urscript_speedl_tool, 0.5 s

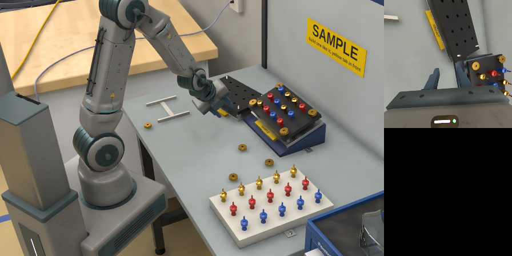R 39 902 1465, 42 79 45, 80 -55 23, 42. Base. Camera 1782, -4 55 83, 100 7 0

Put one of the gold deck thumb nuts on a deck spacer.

speedl(in_tool([-0.143, 0.001, -0.014, 0.59, -0.26, 0.27]), a=5)
rq_move(158)
set_base([0.000, 0.000, 0.000])
